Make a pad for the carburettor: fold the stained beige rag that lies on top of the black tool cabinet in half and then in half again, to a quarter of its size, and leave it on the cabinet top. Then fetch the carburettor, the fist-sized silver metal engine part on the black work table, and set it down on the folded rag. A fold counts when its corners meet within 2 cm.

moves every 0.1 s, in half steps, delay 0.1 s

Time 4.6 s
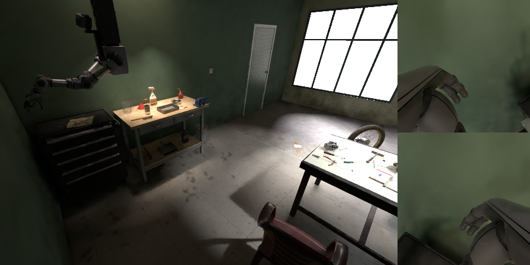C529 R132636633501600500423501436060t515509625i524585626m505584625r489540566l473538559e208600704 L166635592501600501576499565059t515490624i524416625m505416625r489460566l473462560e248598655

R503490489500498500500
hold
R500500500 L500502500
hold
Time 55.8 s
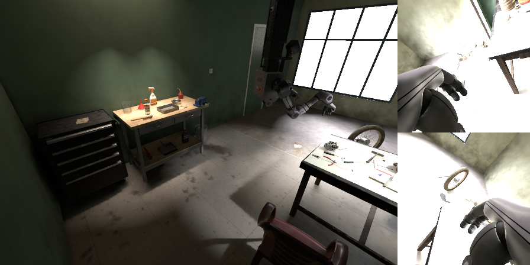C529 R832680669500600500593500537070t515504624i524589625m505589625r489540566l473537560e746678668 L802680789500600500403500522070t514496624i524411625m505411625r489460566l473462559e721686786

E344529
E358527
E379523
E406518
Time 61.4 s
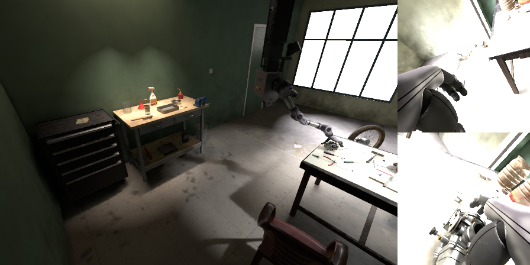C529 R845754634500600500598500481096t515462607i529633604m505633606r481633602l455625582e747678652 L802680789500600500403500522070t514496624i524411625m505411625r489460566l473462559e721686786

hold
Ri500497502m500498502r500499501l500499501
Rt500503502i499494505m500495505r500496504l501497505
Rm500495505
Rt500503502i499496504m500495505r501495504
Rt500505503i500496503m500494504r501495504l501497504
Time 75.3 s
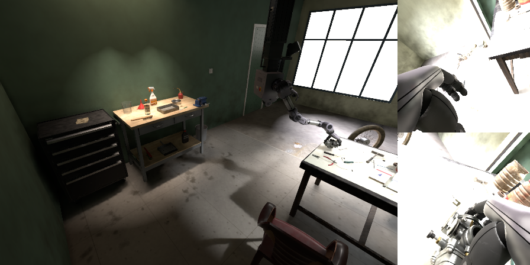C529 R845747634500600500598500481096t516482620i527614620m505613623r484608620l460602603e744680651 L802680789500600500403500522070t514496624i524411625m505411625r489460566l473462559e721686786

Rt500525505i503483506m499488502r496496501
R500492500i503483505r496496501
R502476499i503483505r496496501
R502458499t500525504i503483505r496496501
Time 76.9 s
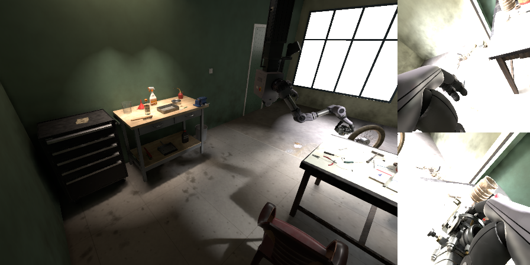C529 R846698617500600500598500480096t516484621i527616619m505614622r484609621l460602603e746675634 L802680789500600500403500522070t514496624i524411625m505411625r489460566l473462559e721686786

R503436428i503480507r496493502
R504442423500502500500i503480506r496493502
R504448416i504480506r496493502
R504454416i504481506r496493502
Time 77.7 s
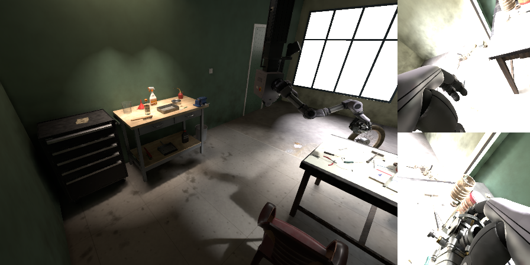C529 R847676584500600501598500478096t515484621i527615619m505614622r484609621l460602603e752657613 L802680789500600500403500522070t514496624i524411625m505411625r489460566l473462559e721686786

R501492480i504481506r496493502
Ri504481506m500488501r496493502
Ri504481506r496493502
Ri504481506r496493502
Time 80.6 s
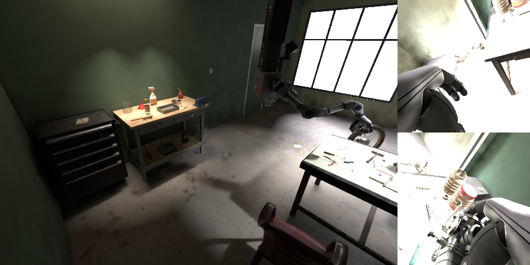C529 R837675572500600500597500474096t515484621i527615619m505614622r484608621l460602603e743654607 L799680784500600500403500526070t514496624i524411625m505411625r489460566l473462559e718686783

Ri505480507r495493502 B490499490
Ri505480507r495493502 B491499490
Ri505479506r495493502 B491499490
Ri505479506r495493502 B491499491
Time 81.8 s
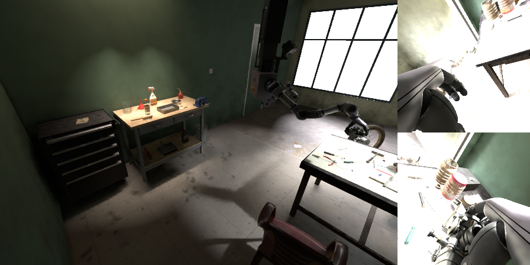C529 R819675560500600500595500468096t515484621i527615619m505615622r484609621l460602603e728654602 L795680774500600500405500532070t514496624i524411625m505411625r489460566l473462559e714686779

Ri505479507r494493502 B471495470
Ri505479507r494493502 B461495460
Ri505479507r494493502 B453494452
Ri505479507r494493502 B445494444
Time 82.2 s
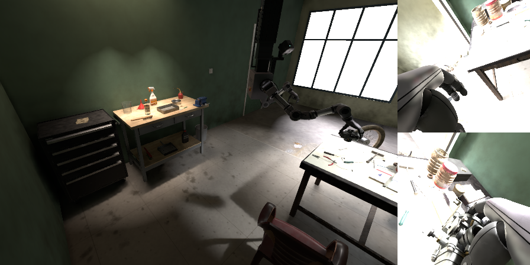C529 R794675547500600500592500460096t515484621i527616619m505615622r484609621l460602603e706654596 L789680762500600500408500540070t514496624i524411625m505411625r489460566l473462559e708686773

Ri505479507r494493502 B439494438
Ri505478507r494493502 B436494435
Ri505478507r494493502 B435493434
Ri505478507r494493502 B435493433
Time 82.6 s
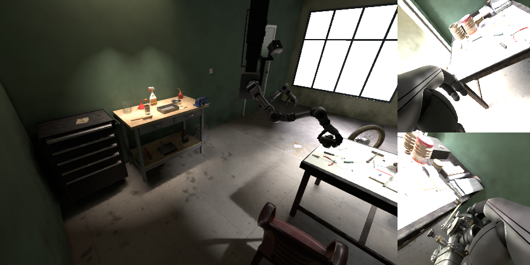C529 R735675525500600500583500444096t515484621i527616619m505615622r484609621l460602603e659654590 L770680738500600500417500556070t514496624i524411625m505411625r489460566l473462559e693686764

Ri505478507r494493502 B437494435
Ri505478507r494493502 B439494437
Ri505478507r494493502 B444494442
Ri505478507r494493502 B449494448
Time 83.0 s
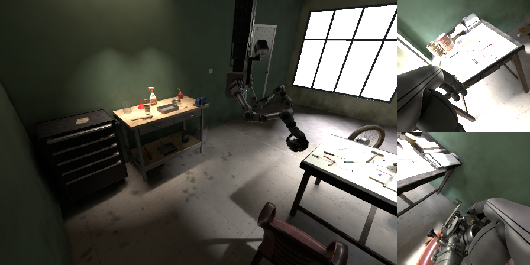C529 R669675515500600500570500429096t515484621i527616619m505615622r484609621l460602603e607655593 L745680716500600500430500571070t514496624i524411625m505411625r489460566l473462559e675686757

Ri505478507r494493502 B458495457
Rt501526504i505478507r493493502 B467496466
Ri505478507r493493502 B477497476
Ri505478507r493493502 B488498487
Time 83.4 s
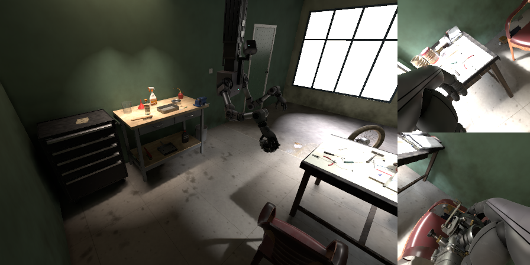C529 R620675516500600500559500419096t515484621i527616619m505615622r484609621l460602603e568655602 L725680704500600500441500581070t514496624i524411625m505411625r489460566l473462559e661686754

Rt500526504i505478507r493493502 B496498494
Ri505478507r493493502 B496494492
Ri505478507m500490502r493493502 B490487484
Ri505478507r493493502 B482479473
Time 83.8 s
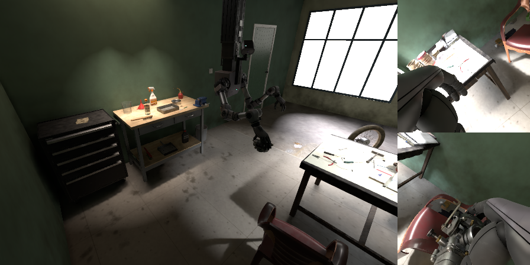C529 R614675516501600500557500418096t516484621i527616619m505615622r484609621l460602603e564655603 L722680701500600500443500582070t514496624i524411625m505411625r489460566l473462559e660686753

Ri505478507r493493502 B476471463
Ri505478507r493493502 B471466455
Ri506478507r493493502 B466461447
Ri506478507r493493502 B462457441
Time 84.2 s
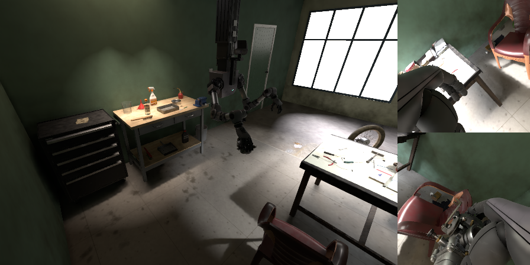C529 R576675510500600500548500412096t516484621i527616619m505615622r484609621l460602603e537655602 L704680684500600500452500588070t514496624i524411625m505411625r489460566l473462559e647686742

Ri506478507r493493502 B459453437
Rt499526504i506478507r493493502 B457451433
Ri506478507r493493501 B456450432
Ri506478507r493493501 B455450432
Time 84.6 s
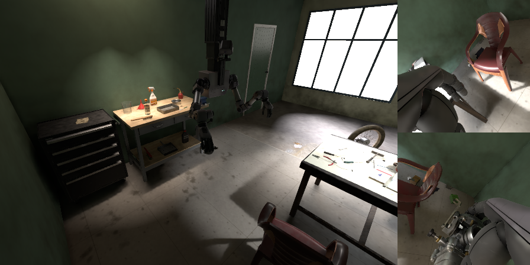C529 R508675511500600500530500405096t516484621i527616619m505615622r484609621l460602603e487655609 L667680657500600500470500595070t514496624i524411625m505411625r489460566l473462559e623686725

Rt500526504i506478507r493494501 B456451432
Ri506478507r493495501 B457452433
Ri506478507r492495501 B459454437
Ri506478507r492495501 B462456441
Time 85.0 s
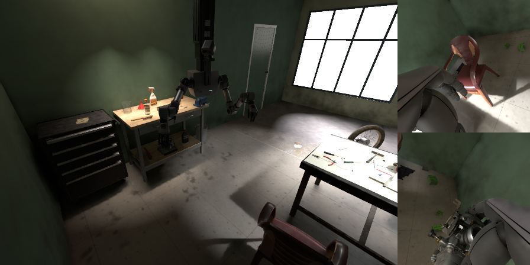C529 R428675530500600500507500400096t515484621i527616619m505615622r484609620l460602603e425654633 L616680635500600500493500600070t514496624i524411625m505411625r489460566l473462559e585686710

Ri506478506m500490501r492496501 B467462448
Ri506478506r492496501 B472467456
Ri506478506r492496501 B477473464
Rt501526504i506478507r492495501 B483479472
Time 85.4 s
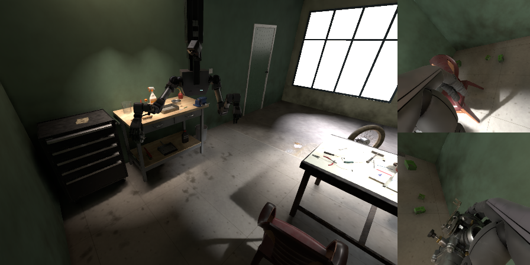C529 R379675552501600500492500400096t515484621i527615619m505615621r484609620l460602603e394655653 L581680628500600500508500600070t514496624i524411625m505411625r489460566l473462559e564686707

Ri506478507r492495501 B489486481
Ri506478507r492496501 B495493491
Ri506478507r492496501 B499495494
Ri506478507r492496501 B501490490
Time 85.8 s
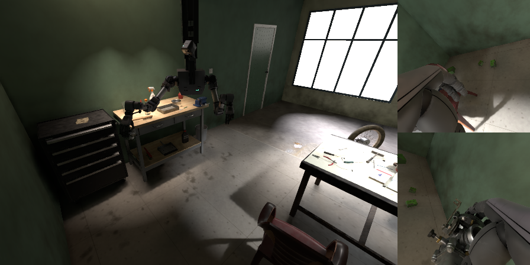C529 R364675561500600500487500401096t515485621i527616619m505615621r484609620l460602603e386655659 L569680626500600500513500599070t514496624i524411625m505411625r489460566l473462559e558686706

Ri506478507r492496501 B501480480
Ri506478507r492496501 B501470469
Ri506478507r492496501 B501461460
Ri506478507r492496501 B501453452
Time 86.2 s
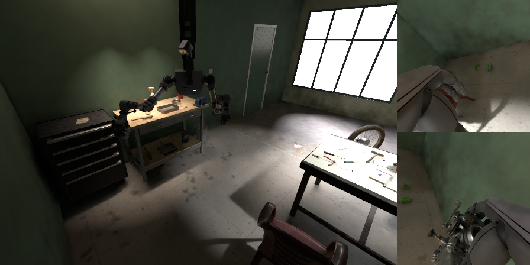C529 R348675566500600500482500402096t515485621i527616619m505615621r484609620l460602603e375655662 L556680620500600500518500598070t514496624i524411625m505411625r489460566l473462559e549686700

Ri506478507r492496501 B500446445
Ri506478507r492496501 B500442440
Ri506478507r492496501 B500436435
Ri506478507r492496501 B500434433
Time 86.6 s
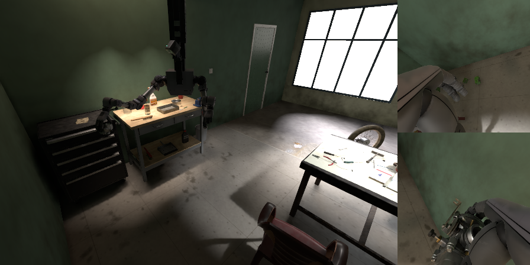C529 R299675587500600500466500406096t515485621i527616619m505615621r484609620l460602603e342655677 L513680605500600500534500594070t514496624i524411625m505411625r489460566l473462559e519686686

Ri506478507r492496501 B500433431
Ri506478507r492496501 B499434431
Ri506478507r491496501 B499433431
Rt500525504i506478507r491496501 B500435433
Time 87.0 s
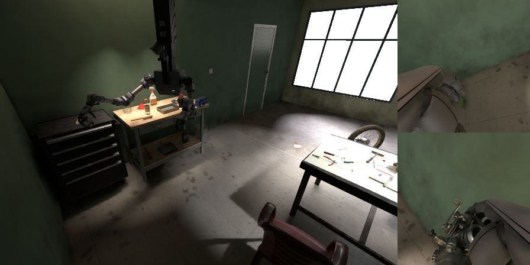C529 R242675625500600500447500415096t515485621i527616619m505615621r484609619l460602603e303654704 L456680598500600500553500585070t514496624i524411625m505411625r489460566l473462559e478686676

Ri506478507r491495501 B501441439
Ri506478507r491495501 B500446444
Rt501525504i506478507r491496501 B500451449
Ri506478507r491496501 B501459457
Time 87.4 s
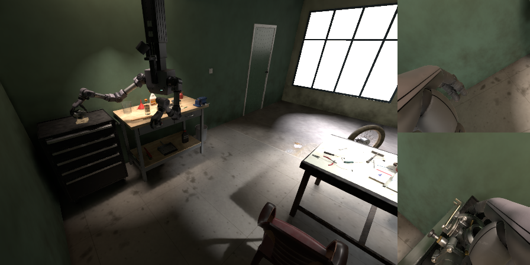C529 R198675669500600500432500427096t515485621i527616619m505615621r484609619l460602603e273654735 L403680602500600500568500573070t514496624i524411625m505411625r489460566l473462559e440686674

Ri506478507r491496501 B501468467
Ri506478507r491496501 B501476475
Ri506478507r491496501 B501486485
Ri506478507r491496501
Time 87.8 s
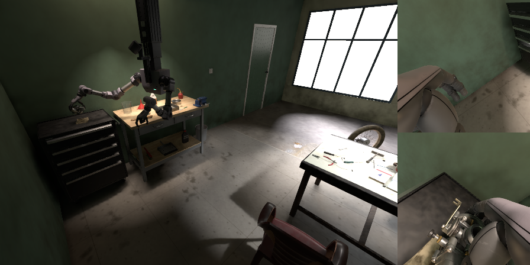C529 R177675698500600500424500435096t515485621i527616619m505615621r484610619l460602603e259654755 L373680609500600500576500565070t514496624i524411625m505411625r489460566l473462559e418686676

Ri506478507r491496501
Ri507478507r491496501
Ri507478507r491496501
Ri507478507r491496501
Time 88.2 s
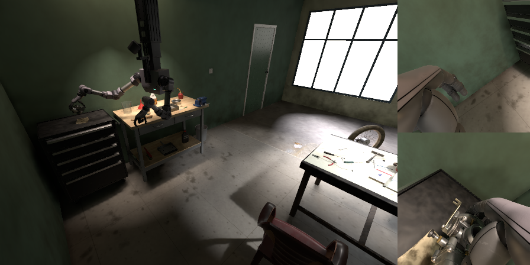C529 R176675700500600500424500436096t515485621i527616619m505615621r484609619l460602603e258655757 L372680610500600500576500564070t514496624i524411625m505411625r489460566l473462559e417686676

Ri507478507m500491502r491496501
Ri507478507r492496501
Ri507478507r492496501
Ri507478507r492496501
Ri507478507r492495501
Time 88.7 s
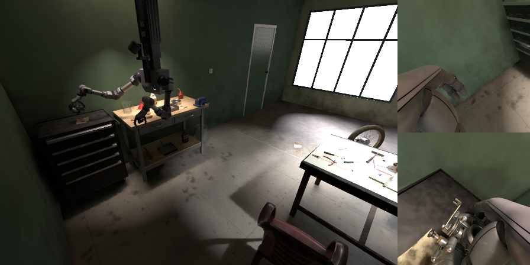C529 R176675701500600500423500436096t515485621i527616619m505615621r484609619l460602603e258654757 L371680610500600500577500564070t514496624i524411625m505411625r489460566l473462559e417686677

R498500500i507478507r492495501
Ri507478507r492496501
Ri507478507r492496501
R500494500i507478507r492496501
Ri507478507r492496501
Ri507478507r492496501
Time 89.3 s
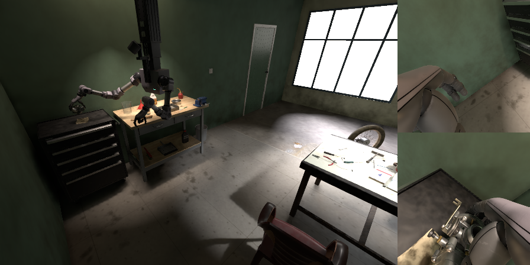C529 R176676701500600500424500436096t515485621i527616619m505615621r484609619l460602603e258655757 L371680610500600500577500564070t514496624i524411625m505411625r489460566l473462559e417686677

Rt501524504i507478507r492496502
Ri507478507r492496502
Ri507478507r492495502
Ri507478507m500491501r493494502
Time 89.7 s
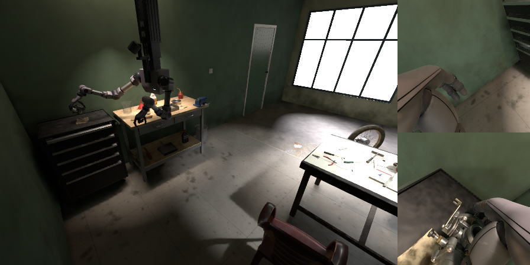C529 R176676701500600500423500436096t515485621i527616619m505615621r484609620l460602603e258655757 L371680610500600500577500564070t514496624i524411625m505411625r489460566l473462559e417686677

Ri507478507r493493502
Ri507478507r493494502
Ri507478507r493494502
Rt500525504i507478507r493494502
Ri507478507r493493502
Ri507478507r493493502
Ri507478507r493493502
Ri507478507r493493502
Rt499525504i507478507r493493502
Ri507478507r493493502
Ri507478507r493493502
Ri507478507r493493502
Ri507478507r493493502
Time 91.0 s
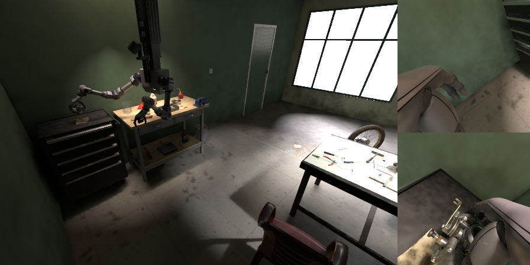C529 R176676701500600500423500436096t515484621i527616619m505615621r484609620l460602603e258655757 L371680610500600500577500564070t514496624i524411625m505411625r489460566l473462559e417686677

Ri508478507r493493502
Ri508478507r493493502
R500500500i508478507r493493502
R502514500i508478507r493493502
R506532503t500525504i508478507r493493502
R508548505i508478507r493493502
R508556505i508478507r493493502
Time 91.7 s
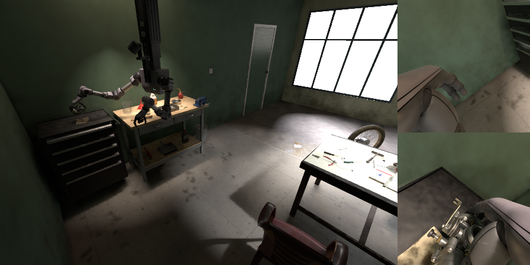C529 R177680701500600500424500436096t515484621i527616619m505615621r484609620l460602603e259657758 L371680610500600500577500564070t514496624i524411625m505411625r489460566l473462559e417686676

R504558502i508478507r493493502
R500554500i508478507r493493502
R498542500i508478507r493493502
R498526500i508478507r493493502
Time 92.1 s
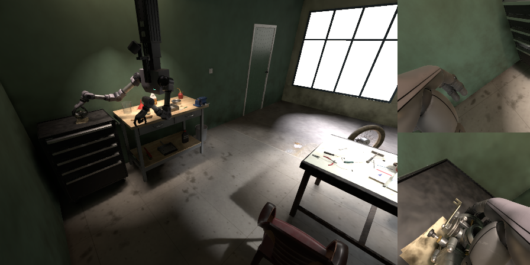C529 R178693701500600500424500436096t515485621i527616619m505615621r484609620l460602603e262661760 L371680610500600500577500564070t514496624i524411625m505411625r489460566l473462559e417686676

R498516500i508478507r493493502
R500510500i508478507r493493502
R500510500i508478507r493493502
R498508500i508478507r493493502
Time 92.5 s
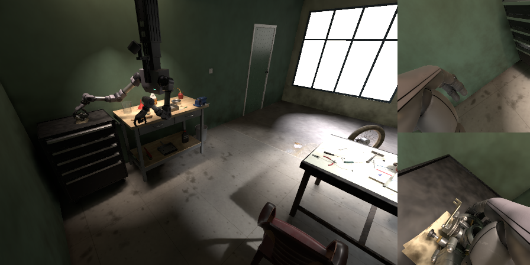C529 R178699702500600500423500436096t515485621i527616619m505615621r484609620l460602603e264663760 L371680610500600500577500564070t514496624i524411625m505411625r489460566l473462559e417686676

R498506500i508478507r492493502
Ri508478507r492493502
Ri508478507r492493502
Ri508478507r492493502
Ri508478507r492493502
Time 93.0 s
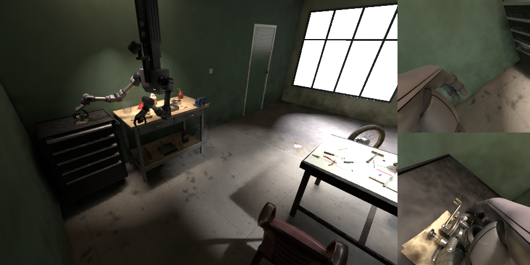C529 R177699701500600500423499436096t515484621i527616619m505615621r484609620l460602603e264663760 L371680610500600500577500564070t514496624i524411625m505411625r489460566l473462559e417686677

Ri508478507r492493502
Ri508478507r492493502
Rt500518504i504483506m500493501r497495502
Rt500506501i503495502m500498500r498498501
Rt500499500i500501500m500501500r500500499
Rr500501499l500501499
Rt500499499i500500499m500501499r500501499
Ri500500499r500502499l499503498
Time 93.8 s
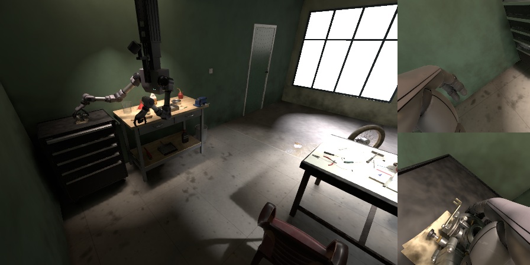C529 R177699701500600499423499436096t515481620i527618618m505616621r484610619l460601604e264663760 L371680610500600500577500564070t514496624i524411625m505411625r489460566l473462559e417686677

R502504502t500498498i500502497m500503497r500504498l499502498
Rt499491496i501506495m500506495r500504497l498508495
Rt499487493i501508493m500508493r499508494l496516488
Rt500488491i501509493m500509492r499510493
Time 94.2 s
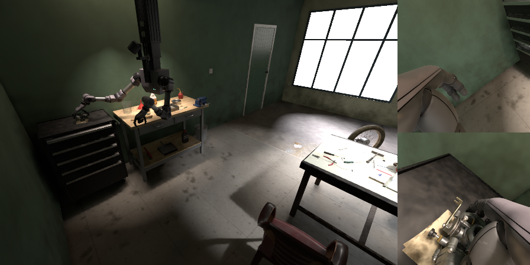C529 R178700702500600500423500436096t515477618i528622614m505621616r483614617l460605602e264663760 L371680610500600500577500564070t514496624i524411625m505411625r489460566l473462559e417686676

Rt500489491i501508493m500509492r499511492l497513488
Rt501493494i501506494m500508493r499511491l498510488
Rt500495496
Rr499507494l499505494
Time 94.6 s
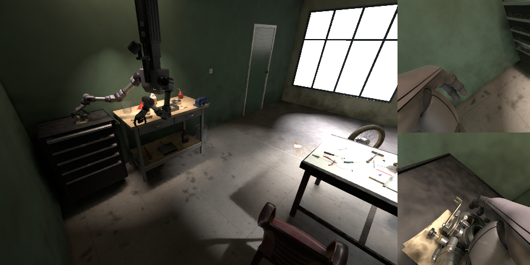C529 R178700702500600500423500436096t515464608i529631605m505632607r482628606l456621586e264663760 L371680610500600500577500564070t514496624i524411625m505411625r489460566l473462559e417686676

Rm500501499
hold
hold
hold
R500480500
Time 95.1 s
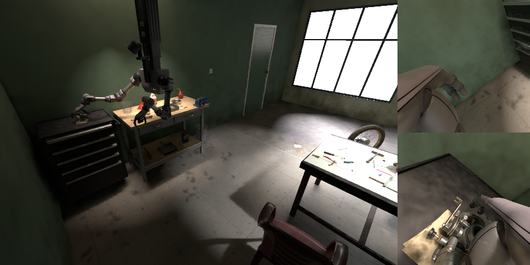C529 R178700702500600500423500436096t515462607i529632604m505633605r481633602l455624583e264663760 L371680610500600500577500564070t514496624i524411625m505411625r489460566l473462559e417686677

R500456500
R498434500
R500420500
R500412500
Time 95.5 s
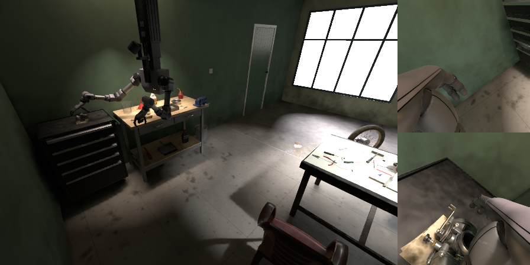C529 R178691702500600500423500436096t515462607i529632604m505633605r481633602l455624583e262661761 L371680610500600500577500564070t514496624i524411625m505411625r489460566l473462559e417686677

R500414500
R500428498
R500448500
R500472500
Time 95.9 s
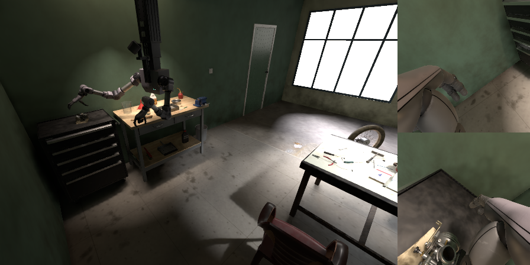C529 R178673702500600500423500436096t515462607i529632604m505633605r481633602l455624583e258656760 L371680610500600500577500564070t514496624i524411625m505411625r489460566l473462559e417686677

hold
hold
hold
R500500500
